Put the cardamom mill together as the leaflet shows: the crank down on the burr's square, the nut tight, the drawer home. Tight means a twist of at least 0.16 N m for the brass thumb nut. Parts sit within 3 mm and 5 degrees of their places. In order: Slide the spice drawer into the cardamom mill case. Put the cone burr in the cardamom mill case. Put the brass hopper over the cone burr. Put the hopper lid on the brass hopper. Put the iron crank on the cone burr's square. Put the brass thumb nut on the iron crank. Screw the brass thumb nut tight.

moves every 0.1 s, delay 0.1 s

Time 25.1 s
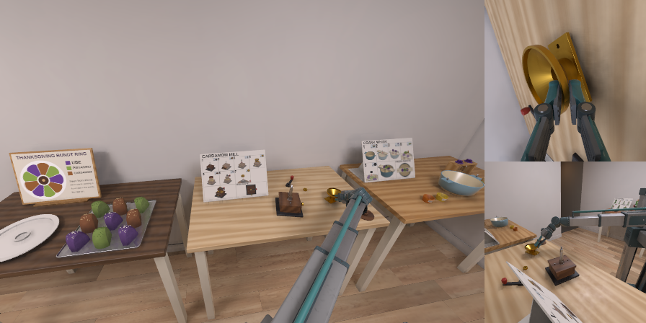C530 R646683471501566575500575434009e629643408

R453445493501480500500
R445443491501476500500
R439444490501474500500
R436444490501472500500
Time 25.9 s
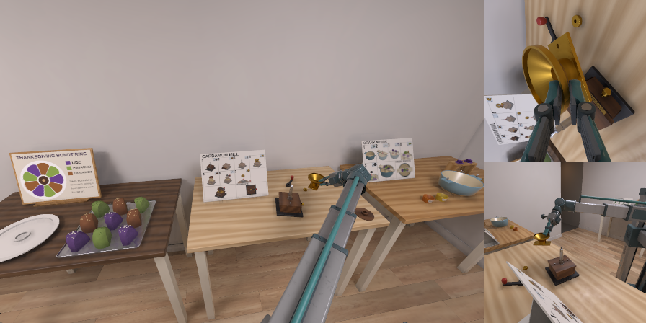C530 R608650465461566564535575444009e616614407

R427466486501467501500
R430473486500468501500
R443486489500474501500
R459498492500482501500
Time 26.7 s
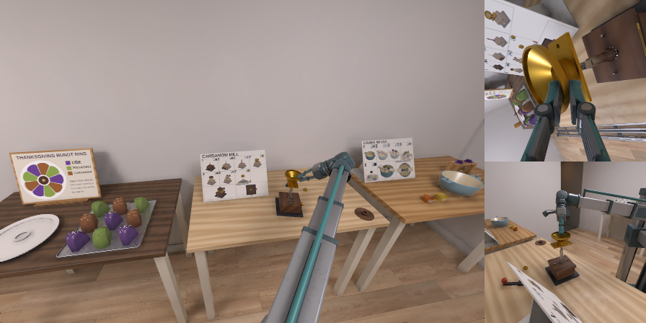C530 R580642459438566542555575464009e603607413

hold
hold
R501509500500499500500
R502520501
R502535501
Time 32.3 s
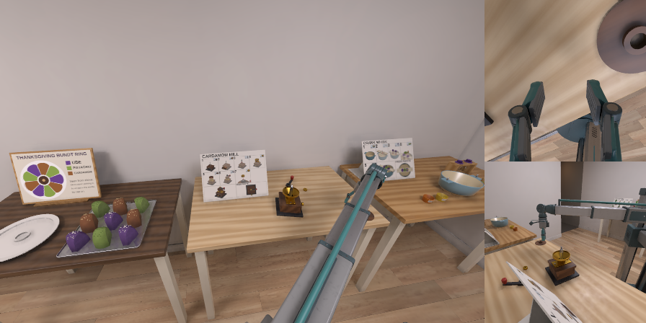C530 R662683452486599509584516449050e654626428

R558518497492500487500
R542513498494500490500
R524507498497500494497
hold
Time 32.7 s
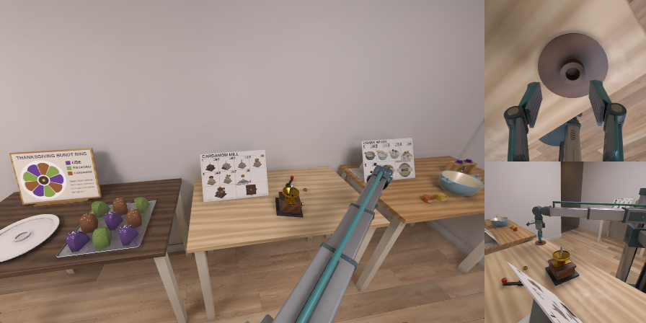C530 R678687451498600501586502448056e662629432

hold
hold
hold
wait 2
R500508501500500500497
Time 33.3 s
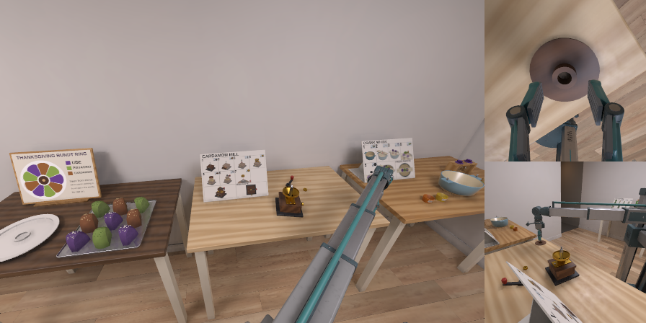C530 R679688451499600501586501448052e663630432

R500517501500500500496
R500523501
R500523501
R500516500
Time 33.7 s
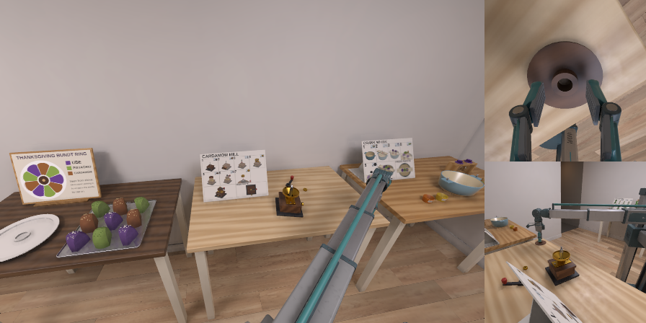C530 R679694451499600501586501448048e663635432

R500509500500500500460
R500504500500500500460
R500502500500500500460
R500501500500500500468
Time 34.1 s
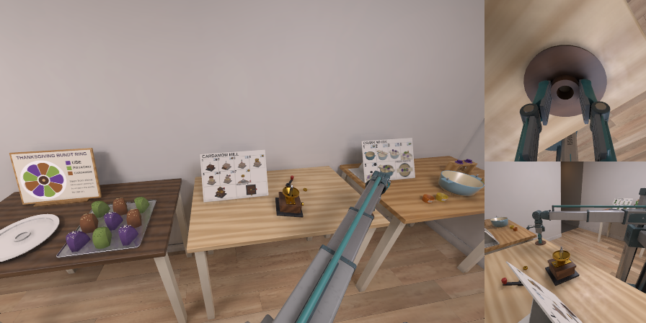C530 R679696451499600501586501448031e663637432

hold
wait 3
R495490500
R487479501
R468467502
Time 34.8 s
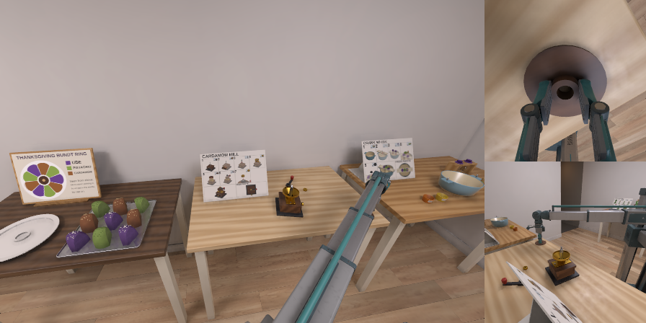C530 R678695451499600501586501448031e661635432

R449461504501500499500
R434458506
R427457508502499500500
R425457509502500500500
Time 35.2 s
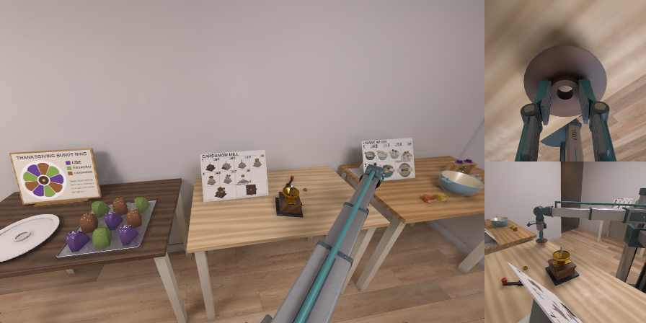C530 R663683453500600502586501448031e644623432

R423459508
R423460509502500500500
R421461509
R420461510502500501500
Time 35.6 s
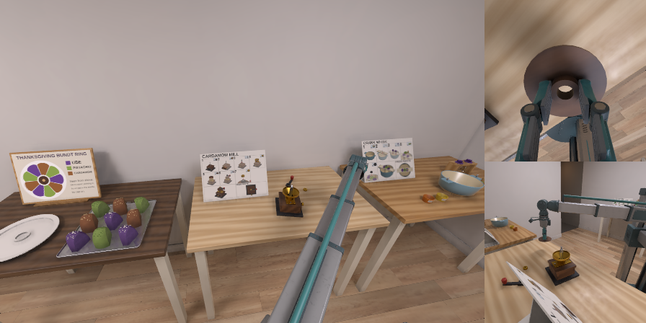C530 R638669455500600504586502449031e621612432

R419463509502500501500
R419466508502500501500
R419470508502500500500
R418474509502500500500
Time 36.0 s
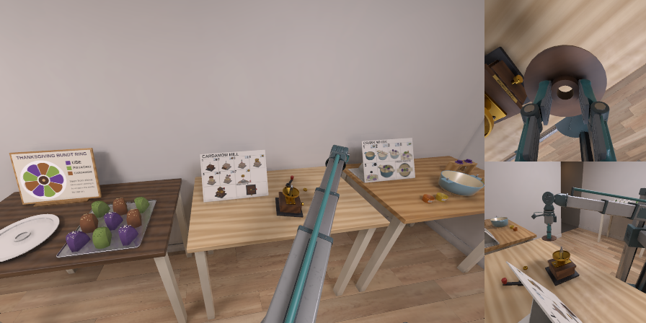C530 R613658458500600506586503449031e598602433

R416478510502500500500
R415481510502500500500
R419485509502500500500
R435497506502500501500
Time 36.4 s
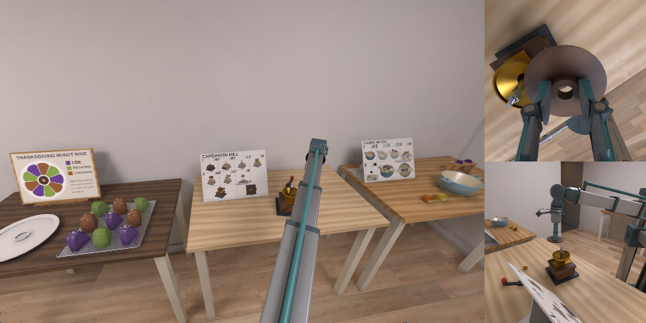C530 R586650461501600508586504449031e574597434

R455509504503500501500
R476519501505500501500
R489522499507500500500
R497517498
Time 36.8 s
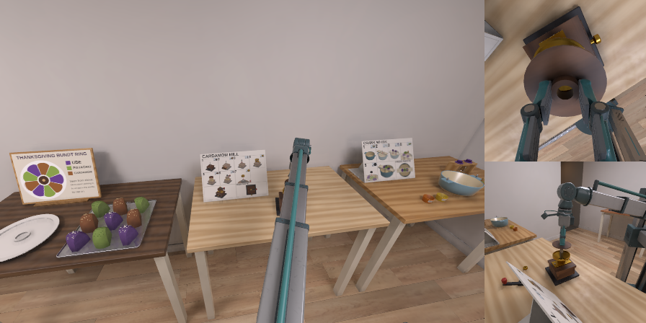C530 R572653462500599512586506449031e564601431

R500509499504500500500
hold
hold
hold
